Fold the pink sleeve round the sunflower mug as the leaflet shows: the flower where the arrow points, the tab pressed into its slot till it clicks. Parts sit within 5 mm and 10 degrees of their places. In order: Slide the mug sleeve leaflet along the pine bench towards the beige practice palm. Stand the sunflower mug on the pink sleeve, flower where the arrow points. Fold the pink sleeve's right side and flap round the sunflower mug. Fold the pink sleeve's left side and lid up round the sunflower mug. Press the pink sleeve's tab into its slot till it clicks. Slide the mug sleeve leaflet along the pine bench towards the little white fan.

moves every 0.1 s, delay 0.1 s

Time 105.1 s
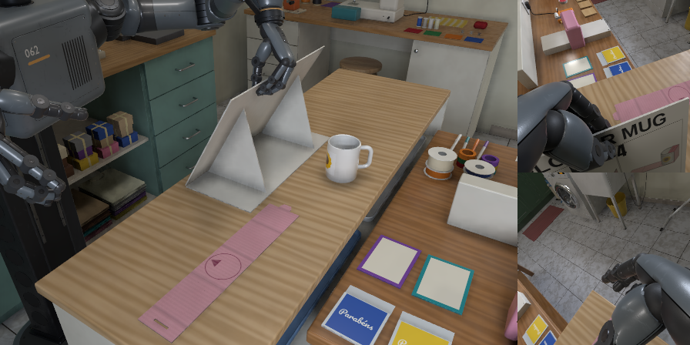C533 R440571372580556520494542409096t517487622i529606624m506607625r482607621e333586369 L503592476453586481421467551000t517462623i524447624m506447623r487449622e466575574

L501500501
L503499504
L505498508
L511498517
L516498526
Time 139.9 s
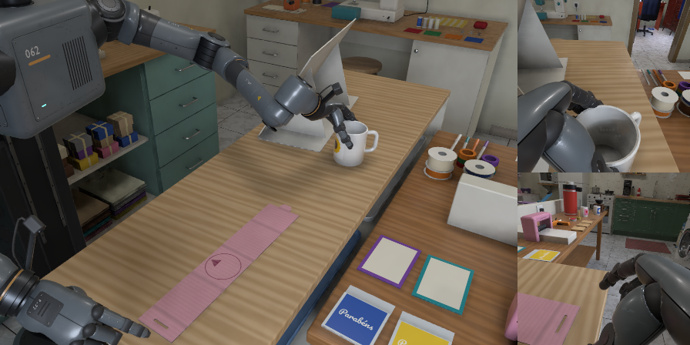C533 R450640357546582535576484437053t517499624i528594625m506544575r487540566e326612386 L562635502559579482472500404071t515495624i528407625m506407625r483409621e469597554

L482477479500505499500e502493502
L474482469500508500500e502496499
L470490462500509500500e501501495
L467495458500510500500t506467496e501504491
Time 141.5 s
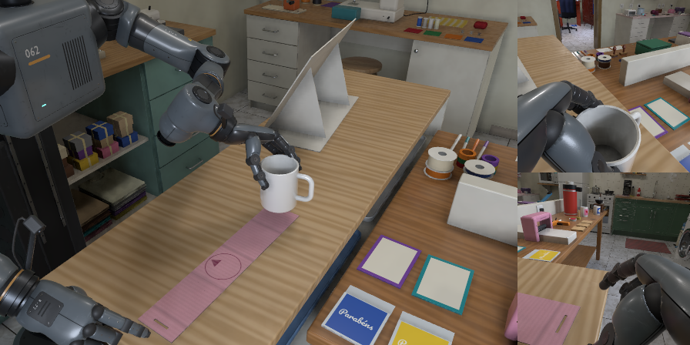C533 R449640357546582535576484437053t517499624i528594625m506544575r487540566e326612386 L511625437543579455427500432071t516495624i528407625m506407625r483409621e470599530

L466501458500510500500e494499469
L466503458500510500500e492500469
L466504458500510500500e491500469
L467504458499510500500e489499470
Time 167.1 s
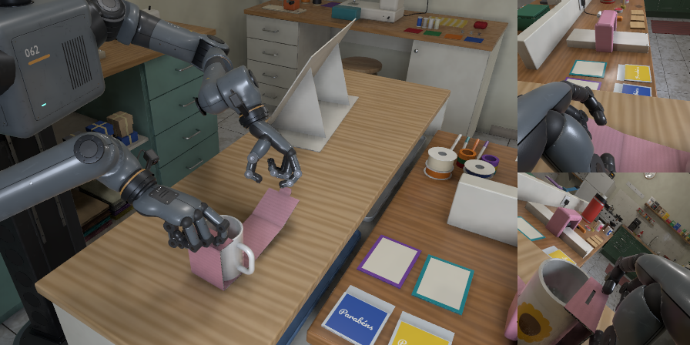C533 R478632390530594484585466460028t518515608i527577609m506544575r487540567e361608371 L509632440480583448402481507021t517479608i526428609m506456575r487460567e468599553

R499502498501497500500 L512507519507484513500e504493496
R499502498500496501500i500499501 L510508516507484514500e505492493
R500501499500496501500 L509508514506484514500e504496491
R499501499500497500500 L507507511505487511500
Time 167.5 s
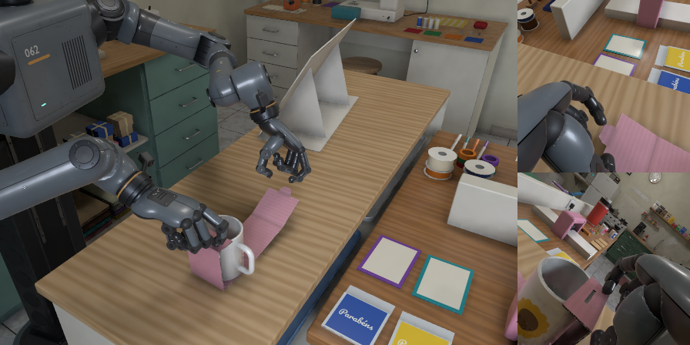C533 R477632390531594486587466464028t517516608i527577609m506544575r487540567e359606370 L514635448476584452409463481021t517479608i526428609m506456575r487460567e469596552

R499502499500497500500 L505505507504492508500
L503502504502496504500
hold
hold
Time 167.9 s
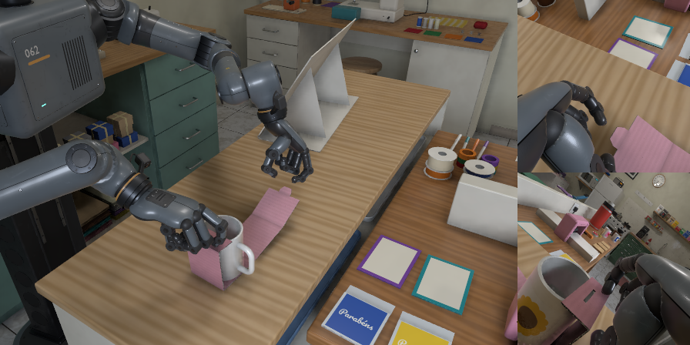C533 R477632389532594487588466467028t517516608i527577609m506544575r487540567e358605370 L515637451473584452416455469021t517479608i526428609m506456575r487460567e470596549

Ri500499500
L500501499
L500505498501501498500
L499510497501502495500
Ri500499500 L498514495501503490500
L496515493502503487500
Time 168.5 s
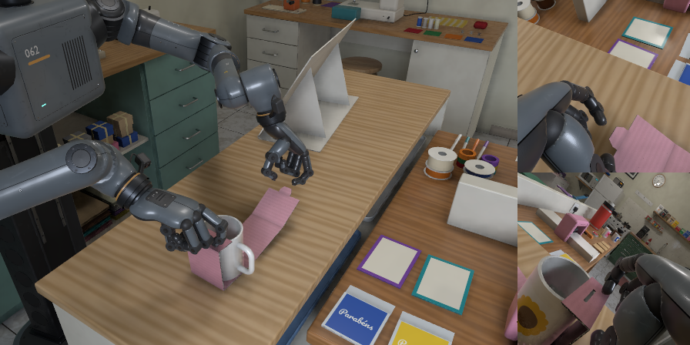C533 R477632389532594487588466467028t517516608i527577609m506544575r487540567e358605370 L516639450475585453414459470021t517479608i526428609m506456575r487460567e470597549

L495513493502502484500
L496510494502501483500
L497510496502500483500
L497512497502500483500
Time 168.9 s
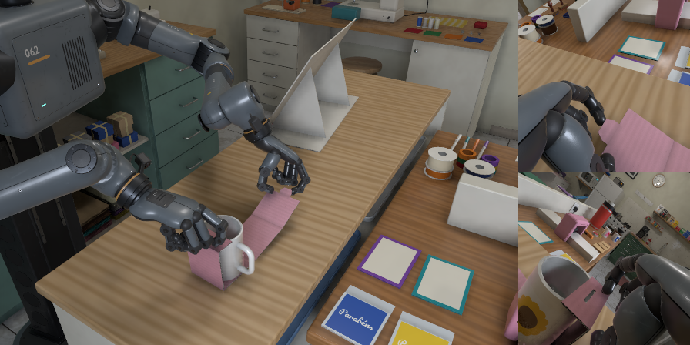C533 R477632389532594487588466467028t517516608i527577609m506544575r487540567e358605370 L515644448494590457406480472021t517479608i526428609m506456575r487460567e468600549

L497514497503500484500
L496515496504500487500e498506493
L494514495506500493500t501500500
L494512494508499500500i500501499
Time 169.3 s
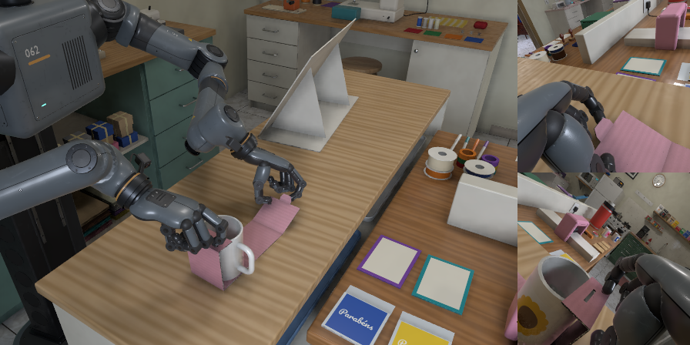C533 R477632390532594487588466467028t517516608i527577609m506544575r487540567e358605370 L514650447514591461404503472021t517479608i526427609m506456575r487460567e467604547

L494508493508499508500
L495505493507500513500
L497502495504500513500
L498502497502499510500
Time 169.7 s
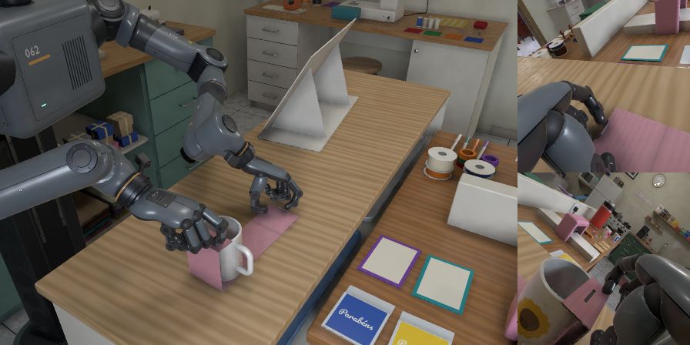C533 R477632390532594487588466467028t517516608i527577609m506544575r487540567e358605370 L512654445507596472404498471021t518479608i526427609m506456575r487460567e468604540

L500501499501499506500i500501500
hold
hold
Lt499500500
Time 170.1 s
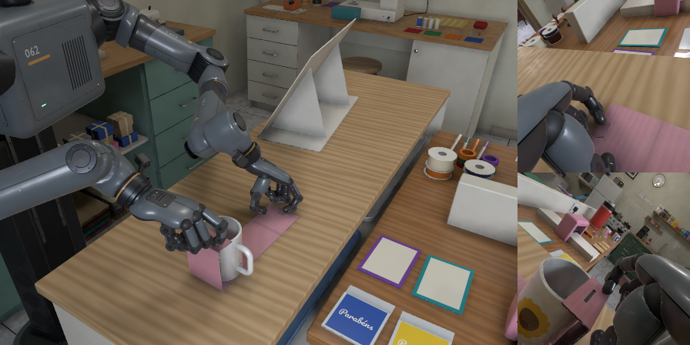C533 R477632389532594487588466467028t517516608i527577609m506544575r487540567e358605370 L511654444498596473405490470020t518479608i526428608m506456575r487460567e468603538

hold
Li500500501
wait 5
L500500500i500499501
L502495504499501499500
L505490509497503499500
L511485515493505502500e502491527
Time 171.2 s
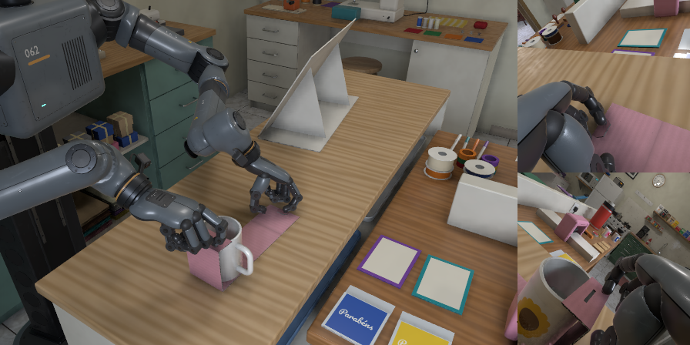C533 R477632389532594487588466467028t517516608i527577609m506544575r487540567e358605370 L511653445498596473405490470020t517479608i526428610m506456575r487460567e468603539

L516483518491508505500i500500499
L517486514491514503500
L515492507493520499500
L515496504494522497500
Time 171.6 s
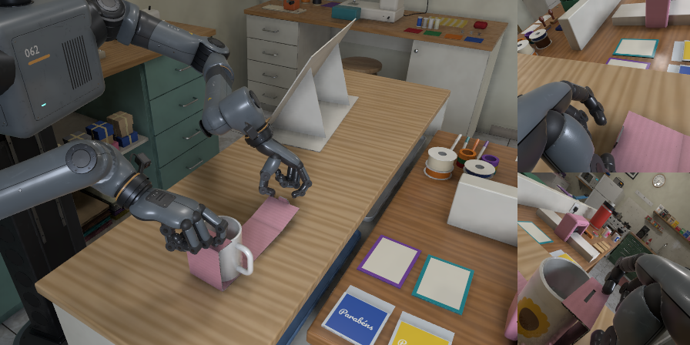C533 R477632390532594487588466467028t517516608i527577609m506544575r487540567e358605370 L517647450491592463402484485020t517479608i526428609m506456575r487460567e468599551

L515497503495523496500
L514497503495523496500
L513497503495522496500e502486511
L511498503495518497500
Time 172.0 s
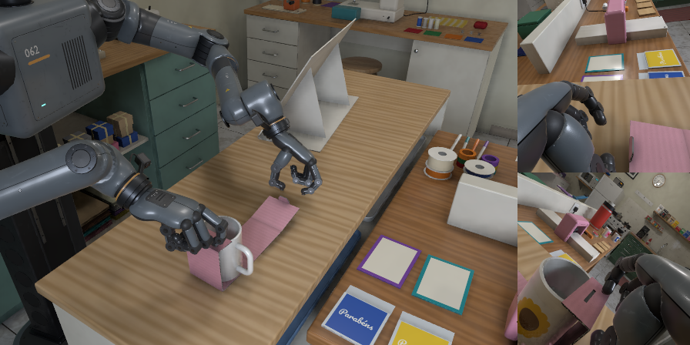C533 R477632389532594487588466467028t517516608i527577609m506544575r487540567e358605370 L522645452482590461403489519020t517479608i526428609m506456575r487460567e468596558

L508499502497513497500
L505499500498507498500
hold
hold
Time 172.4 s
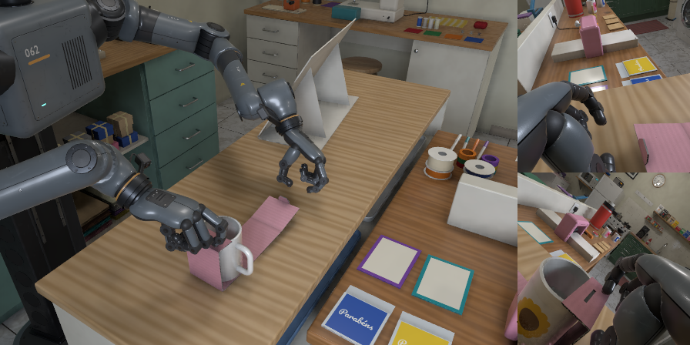C533 R477632389532594487588466467028t517516608i527577609m506544575r487540567e358605370 L526644452478589460408495539020t517479608i526428609m506456575r487460567e468592560

hold
L500503500t500506500i500494500
L499506499t500511507i501489507
L498509498t500514512i501488511
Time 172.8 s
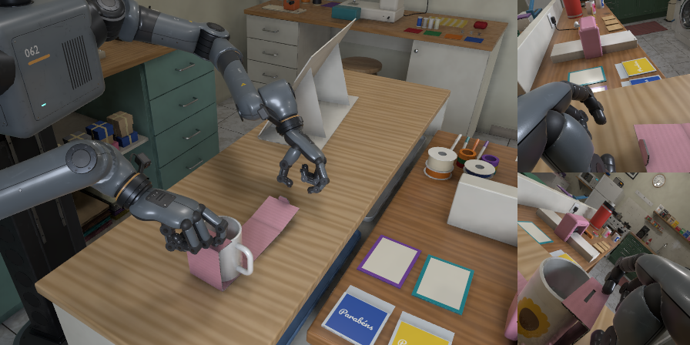C533 R477632389532594487588466467028t517516608i527577609m506544575r487540567e358605370 L526645452478589460408495539024t517482608i527425609m506456575r487460567e468592560

L498510497
L498511497i500495506
L497511496500499501500
L493509491498499502500
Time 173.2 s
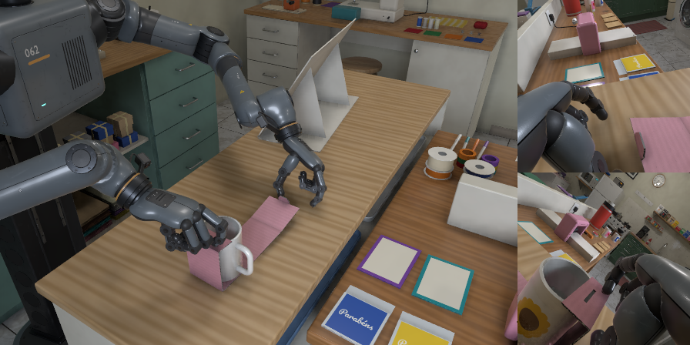C533 R477632389532594487588466467028t517516608i527577609m506544575r487540567e358605370 L525649451478589460408495539043t517494619i527413621m506456575r487460567e468594559

L490505487496500503500
L489496486493500504500
L490487487490500506500
L490481488488499507500
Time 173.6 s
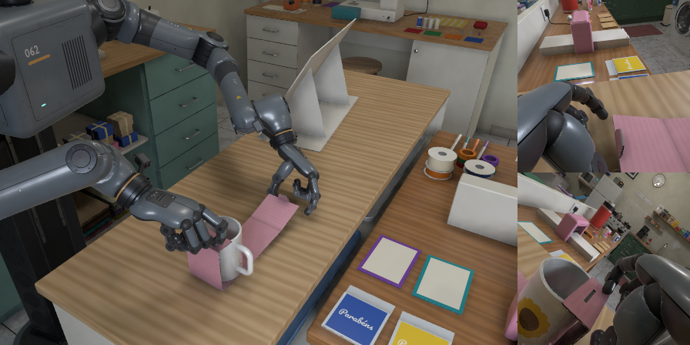C533 R477632389532594487588466467028t517516608i527577609m506544575r487540567e358605370 L520649446473584453408493539043t517494620i527413621m506456575r487460567e467598557

L490476487489498507500
L488468484491496507500
L486461480493494507500t501501500e503496497
L482463476497492506500
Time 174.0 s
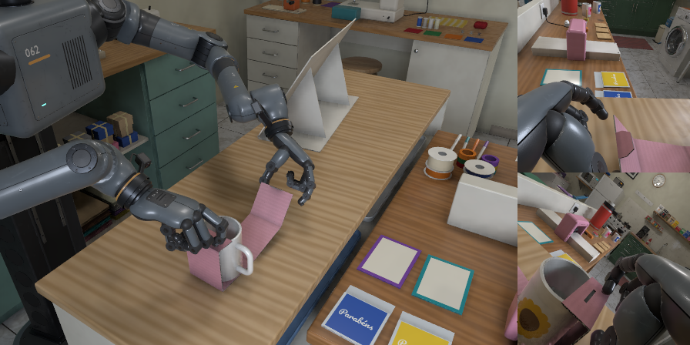C533 R477632390532594487588466467028t517516608i527577609m506544575r487540567e358605370 L515637439467573440408489537043t516494620i527413621m506456575r487460567e467598558

L480467473500491505500
Ri500500501 L477474470504489505500
L475478468507487505500
L473486468510487506500
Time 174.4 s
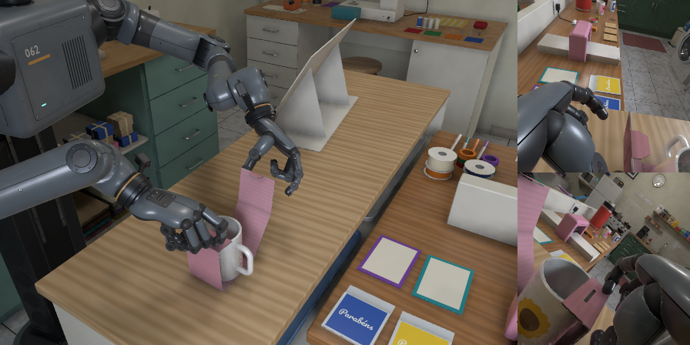C533 R477632390532594487588466467028t517516608i527577609m506544575r487540567e358605370 L506624427471571436404481522044t517495620i527413621m506456575r487460567e469598551

L473493471512487508500e508490456
L477499475512488510500e506487457
L482503480512490512500
L487506485512492514500
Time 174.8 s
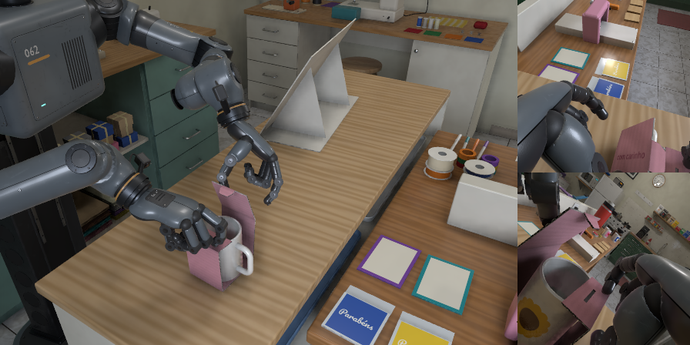C533 R477632389532594487588466467028t517516608i527577609m506544575r487540567e358605370 L496621416472578443406466500044t517495620i527413621m506456575r487460567e472594533

L490507489511493515500
Ri500499500 L492508492510493516500
L492509494509493515500
L492508494508491508500
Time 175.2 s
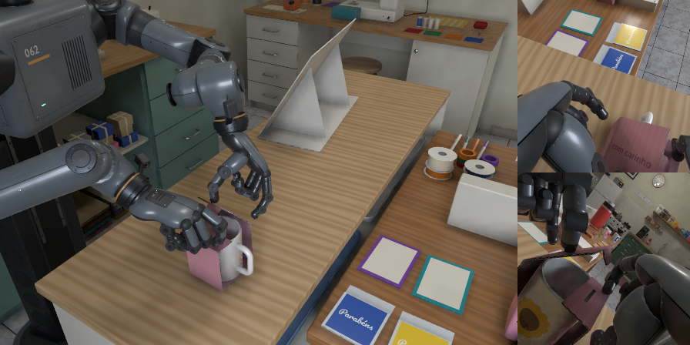C533 R477632389532594487588466467028t517516608i527577609m506544575r487540567e358605370 L491624412460578452417447483044t517495620i527413621m506456575r487460567e471591520

L493508495507490499500
L494506496505492494500t500499501
L496504497503494492500
Lt499499500
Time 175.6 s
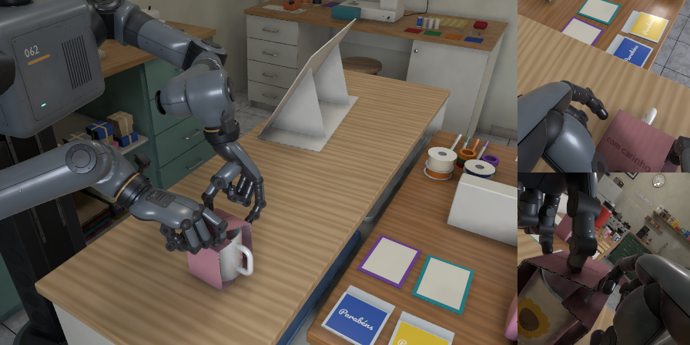C533 R477632389532594487588466467028t517516608i527577609m506544575r487540567e358605370 L488627410467582454420450468043t517494620i527413621m506456575r487460567e470590513

L500501499500499498500
hold
hold
Lt500501500
